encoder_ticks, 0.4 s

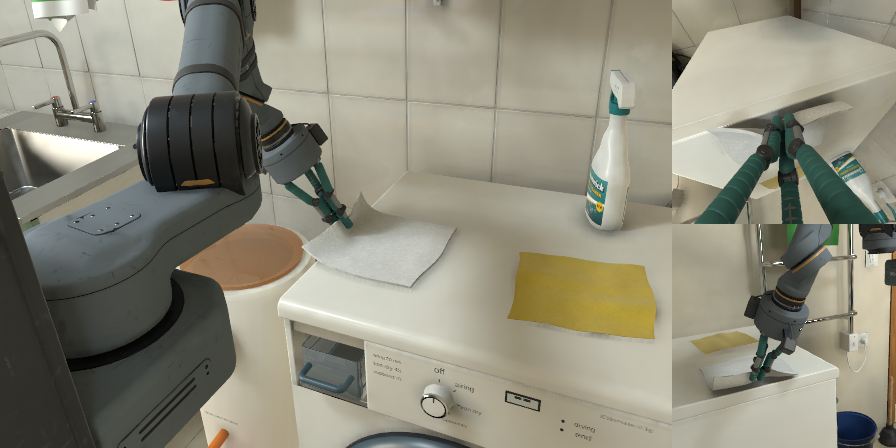R joints 6 -37 63 82 -59 53 110, 663 73 895, 24 -44 -87, 86 52 -2, 6. Torso joints 844. Camera -243 -425 1443, 77 43 -47, 46 -88 -6
2121,1628,2765,2978,1382,2653,3296,6,844

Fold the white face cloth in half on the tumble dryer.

2239,1609,2662,3105,1603,2402,3210,6,844
